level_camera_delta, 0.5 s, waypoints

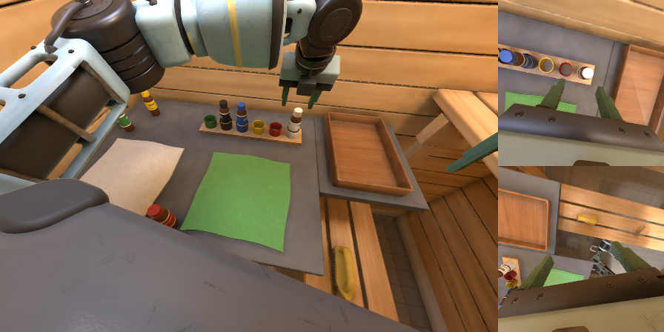R 329 199 86, 0 100 0, 26 0 -97, 110. L 129 259 394, 6 94 34, 98 0 -19, 58. Base. Head 20 54. Camera 1222, 0 81 58, 100 0 0

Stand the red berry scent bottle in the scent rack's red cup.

L500500500 B463495500
